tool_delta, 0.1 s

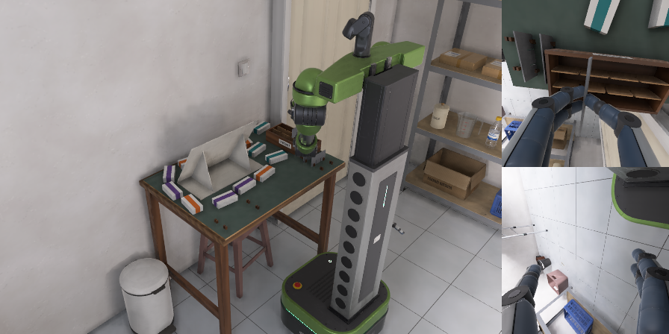R 706 1626 1816, 55 75 -36, -62 66 42, 126, tips 0 -75 146, 12 74 147, -12 74 147. L 255 1202 2220, 10 99 2, -70 5 71, 0, tips 0 6 145, 12 -7 147, -12 -8 146. Base. Camera 2168, 0 55 83, 100 0 0

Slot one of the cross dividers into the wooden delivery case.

R500500500500500500500t500500500i500500500m500500500 L484547508503511499500t500476485i500523488m500520489
